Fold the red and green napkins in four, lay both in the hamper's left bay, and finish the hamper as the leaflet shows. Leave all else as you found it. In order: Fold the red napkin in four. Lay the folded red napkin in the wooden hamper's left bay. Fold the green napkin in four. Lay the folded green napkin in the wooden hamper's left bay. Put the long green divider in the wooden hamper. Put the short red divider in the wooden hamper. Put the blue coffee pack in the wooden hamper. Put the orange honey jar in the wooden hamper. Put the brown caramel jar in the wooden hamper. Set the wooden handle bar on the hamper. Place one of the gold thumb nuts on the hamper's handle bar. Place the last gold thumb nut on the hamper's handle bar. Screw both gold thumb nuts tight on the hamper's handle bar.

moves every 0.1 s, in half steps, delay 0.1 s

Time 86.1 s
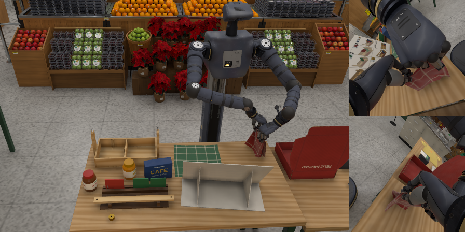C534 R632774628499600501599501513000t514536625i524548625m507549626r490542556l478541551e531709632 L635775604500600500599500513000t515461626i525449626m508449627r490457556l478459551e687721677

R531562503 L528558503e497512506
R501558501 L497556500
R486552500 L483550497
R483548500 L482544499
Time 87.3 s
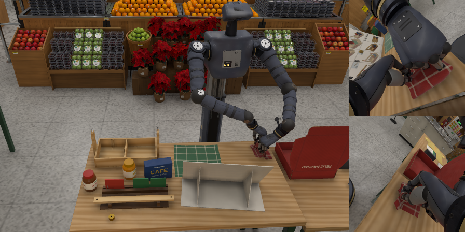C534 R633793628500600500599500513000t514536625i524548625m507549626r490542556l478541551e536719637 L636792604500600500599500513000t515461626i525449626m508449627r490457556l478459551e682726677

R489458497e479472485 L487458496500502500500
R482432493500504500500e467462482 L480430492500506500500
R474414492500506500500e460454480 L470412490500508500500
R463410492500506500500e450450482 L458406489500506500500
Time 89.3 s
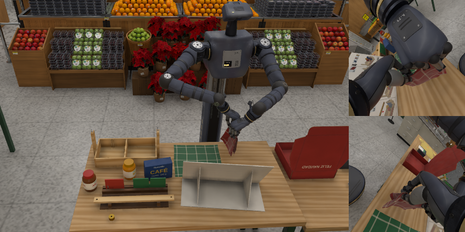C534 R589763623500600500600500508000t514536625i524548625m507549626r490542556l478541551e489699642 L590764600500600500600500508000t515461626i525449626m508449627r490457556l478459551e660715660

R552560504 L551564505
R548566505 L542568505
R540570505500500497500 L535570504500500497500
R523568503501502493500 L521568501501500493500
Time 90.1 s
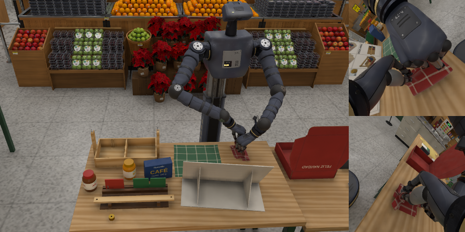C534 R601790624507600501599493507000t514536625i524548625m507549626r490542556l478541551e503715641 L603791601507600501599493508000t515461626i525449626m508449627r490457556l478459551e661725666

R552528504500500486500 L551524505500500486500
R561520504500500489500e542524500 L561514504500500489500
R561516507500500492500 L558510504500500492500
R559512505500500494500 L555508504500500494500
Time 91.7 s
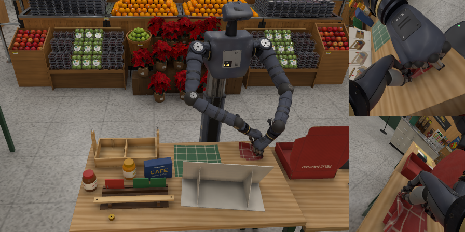C534 R629795626519598501598481508000t514536625i524548625m507549626r490542556l478541551e526726641 L632796603519598501598481508000t515461626i525450626m508449627r490457556l478459551e674724670

R465430502500500517500e469442472 L463426497499500518500
R460420506500500517500e466438475 L459414502499500516500
R462414507499500513500e465440479 L459408504499500513500
R465410507499500510500e463442483 L460404506499500510500
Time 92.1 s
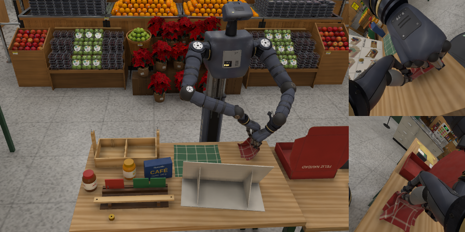C534 R622780627508600500599492508000t514536625i524548625m507549626r490542556l478541551e520714635 L624780603508600501599492508000t515461626i525449626m508449627r490457556l478459551e678722671

R466408506500500508500e466444486 L459402507500500508500e513468487
R466406506501502507500e467444490 L459400507501502507500
R466408506501502507500e467444493 L462406507500502506500
R472424506 L467422504500502506500
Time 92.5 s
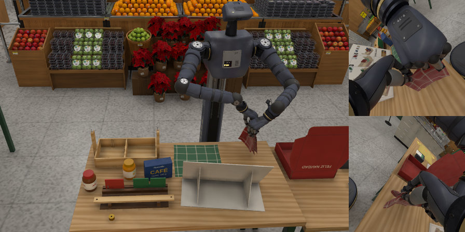C534 R614760628502600500600498507000t514536625i524548625m507549626r490542556l478541551e512701632 L615760604503600500600497507000t515461626i525450626m508449627r490457556l478459551e681716669

R480446506501500504500 L477442503
R490472504 L487468501
hold
R500500500500500500500 L500500500500500503500
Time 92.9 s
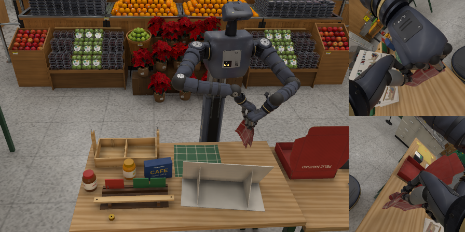C534 R610750629500600500600500507000t514536625i524548625m507549626r490542556l478541551e507694632 L611750605501600500600499507000t515461626i525450626m508449627r490457556l478459551e680712666

hold
L500500500500500500500
hold
hold
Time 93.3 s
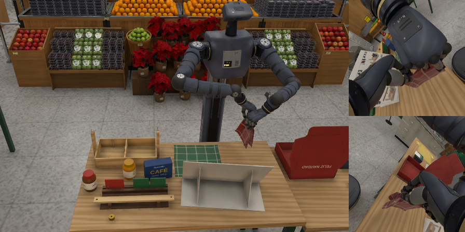C534 R610750629500600500600500506000t514536625i524548625m507549626r490542556l478541551e507694632 L611750605500600500600500507000t515461626i525450626m508449627r490457556l478459551e680712666

hold
hold
hold
hold
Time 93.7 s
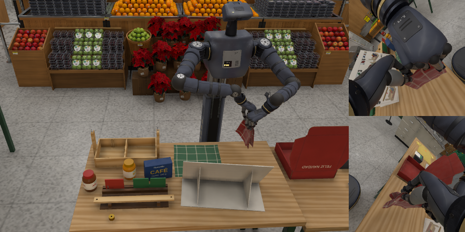C534 R610750628500600500600500507000t514536625i524548625m507549626r490542556l478541551e507694632 L611750605500600500600500507000t515461626i525450626m508449627r490457556l478459551e680712666

hold
hold
hold
hold
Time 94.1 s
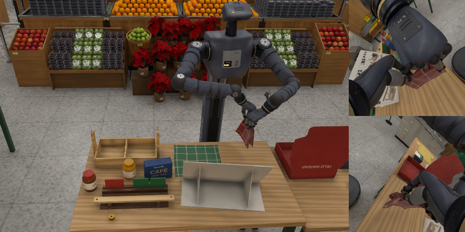C534 R610750629500600500600500507000t514536625i524548625m507549626r490542556l478541551e507694632 L611750605500600500600500507000t515461626i525450626m508449627r490457556l478459551e680712666

hold
hold
hold
hold
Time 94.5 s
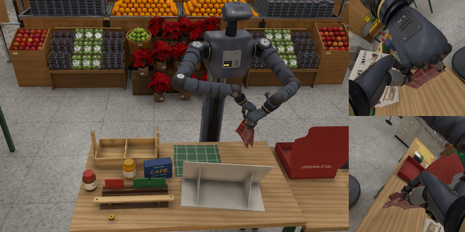C534 R610750629500600500600500507000t514536625i524548625m507549626r490542556l478541551e507694632 L611750605500600500600500507000t515461626i525450626m508449627r490457556l478459551e680712666

hold
hold
hold
R499474501 L499472499
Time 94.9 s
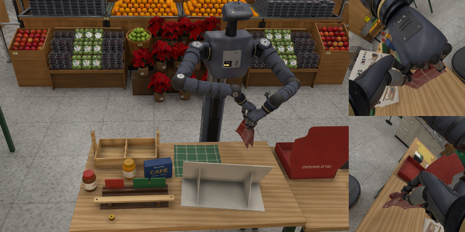C534 R610750629500600500600500507000t514536625i524548625m507549626r490542556l478541551e507694632 L611750605500600500600500507000t515461626i525450626m508449627r490457556l478459551e680712666

R499452501 L497450497
R501460501 L499460499
R500486503
L501498499
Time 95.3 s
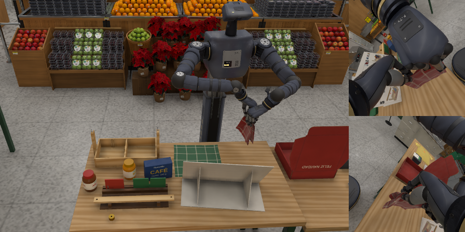C534 R610743629500600500600500507000t514536625i524548625m507549626r490542556l478541551e507691631 L611743605500600500600500507000t515461626i525450626m508449627r490457556l478459551e681709665

hold
hold
hold
hold
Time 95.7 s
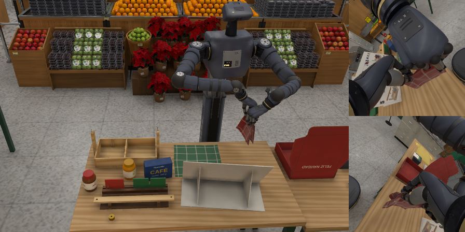C534 R610743628500600500600500507000t514536625i524548625m507549626r490542556l478541551e507691631 L611743604500600500600500507000t515461626i525450626m508449627r490457556l478459551e681709665

hold
R501502501 L501500499 B500500499
B500500496
B500500491
B500500483
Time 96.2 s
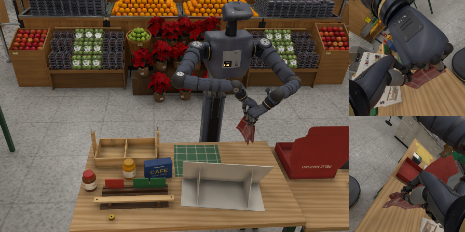C534 R610743628500600500600500506000t514536625i524548625m507549626r490542556l478541551e507691632 L611743604500600500600500506000t515461626i525449626m508449627r490457556l478459551e680709665

B500500476
R496500501 L496500499 B500500469
B500500462
B500500456
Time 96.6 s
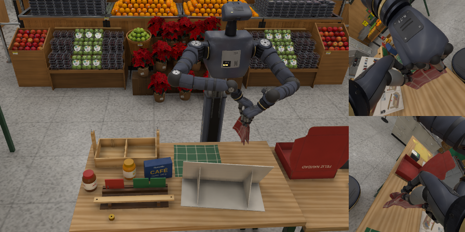C534 R602743627500600500600500500000t514536625i524548625m507549626r490542556l478541551e500691637 L602743603500600500600500500000t515461626i525449626m508449627r490457556l478459551e675709659

B500500450
B500500444
B500500439
L497498500 B500500434
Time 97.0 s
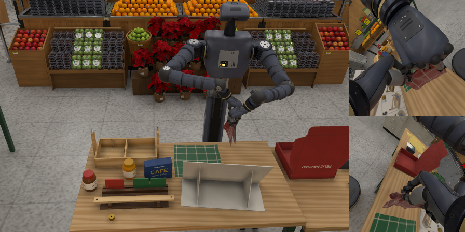C534 R586743626500600500599500485000t514536625i524548625m507549626r490542556l478541551e486691650 L582743602500600500599500485000t515461626i525449626m508449627r490457556l478459551e663709646

B500500430
R499500501 B500500426
B500500422
B500500419
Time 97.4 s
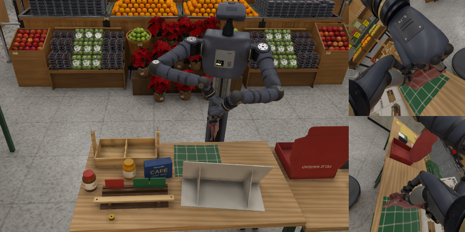C534 R563743628500600500594500465000t514536625i524548625m507549626r490542556l478541551e470691673 L554743605500600500594500465000t516461626i525449626m508449627r490457556l478459551e642709632

R500500503 L497500500 B500500417
B500500416
R500500503 B500500415
B500500414
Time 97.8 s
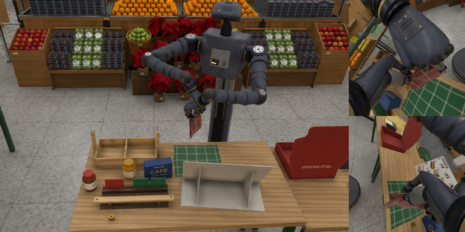C534 R536743636500600500582500443000t514536625i524548625m507549626r490542556l478541551e458691703 L522743617500600500582500443000t516461626i525449626m508449627r490457556l478459551e614709621

B500500414
B500500415
B500500417
B500500419
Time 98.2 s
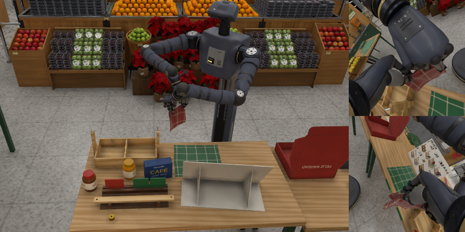C534 R512743652500600500565500424000t514536625i524548625m507549626r490542556l478541551e453691736 L494743637500600500565500424000t516461626i525449626m508449627r490457556l478459551e584709618

B500500421
B500500424
B500500429
L501500499 B500500433
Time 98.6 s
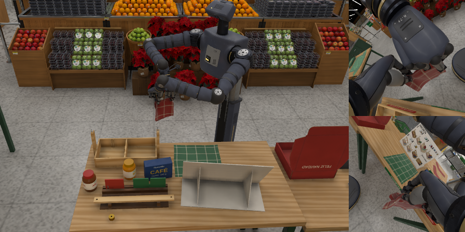C534 R494743671500600500546500411000t514536625i524548625m507549626r490542556l478541551e456691767 L472743661500600500546500411000t516461626i525449626m508449627r490457556l478459551e556709621

B500500438
B500500443
R504500499 B500500449
B500500455
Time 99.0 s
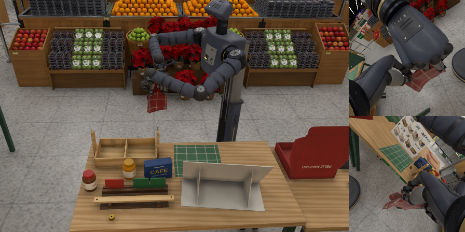C534 R482743691500600500526500404000t514536625i524548625m507549626r490542556l478541551e466691795 L459743686500600500526500404000t516461626i525449626m508449627r490457556l478459551e530709630

L500498497 B500500461
B500500468
B500500475
L500500497 B500500482
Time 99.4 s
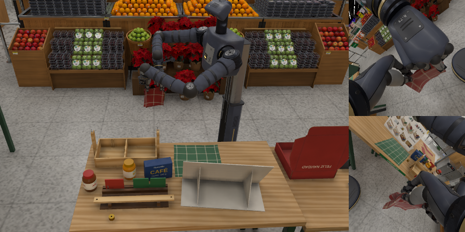C534 R478743702500600500517500401000t514536625i524548625m507549626r490542556l478541551e471691804 L454743698500600500517500401000t516461626i525449626m508449627r490457556l478459551e522709635

R503500497 B500500488
L501500496 B501500495
B507500500
B516500501
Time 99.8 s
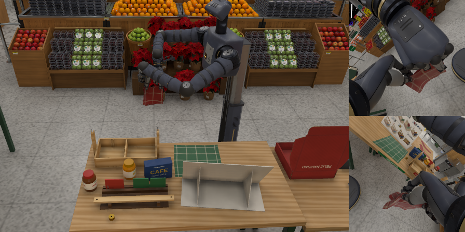C534 R477743706500600500513500401000t514536625i524548625m507549626r490542556l478541551e474691809 L453743703500600500513500401000t516461626i525449626m508449627r490457556l478459551e518709637

L494502497 B527500500
B538500500
B547500500
B554500500
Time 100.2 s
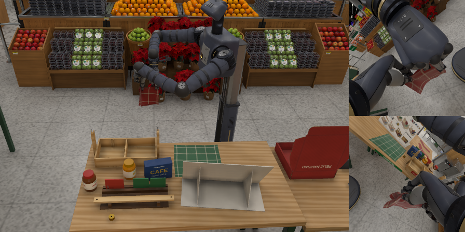C534 R468743703499600500513500401000t514536625i524548625m507549626r490542556l478541551e463691806 L444743700500600500513500401000t516461626i525449626m508449627r490457556l478459551e508709634

R499502499 B559500500
B562500500
B563500500
B562500499
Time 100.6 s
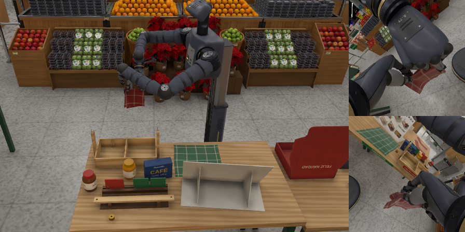C534 R443743696500600500513500401000t514536625i524548625m507549626r490542556l478541551e440691799 L419743693500600500513500401000t516461626i525449626m508449627r490457556l478459551e484709628

B559500499
B554500500
B547500500
B538500500
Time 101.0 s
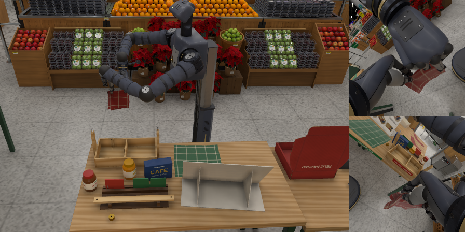C534 R418744689500600500513500401000t514536625i524548625m507549626r490542556l478541551e415691792 L394743687500600500513500401000t516461626i525449626m508449627r490457556l478459551e460709621

B527500500
B516500500
B506500501
B501500507
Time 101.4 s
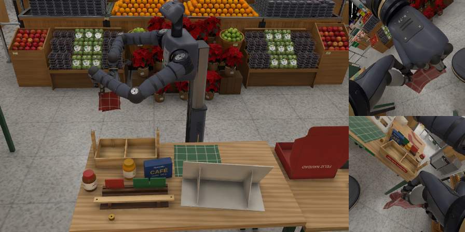C534 R406744686500600500513500401000t514536625i524548625m507549626r490542556l478541551e403691789 L382744683501600500513500401000t516461626i525449626m508449627r490457556l478459551e448709618

B499500518
B500500530
R500502494 L497502494 B500500541
L497502492 B500500550
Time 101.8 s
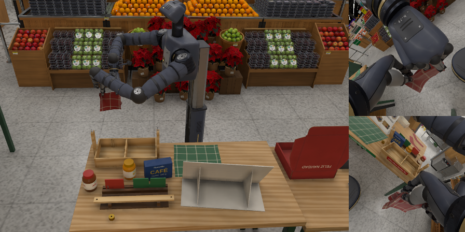C534 R409743681500600500517500402000t514536625i524548625m507549626r490542556l478541551e400691783 L385743678500600500517500402000t516461626i525449626m508449627r490457556l478459551e452709615

B500500559
B500500566
B500500572
R504500499 B500500576
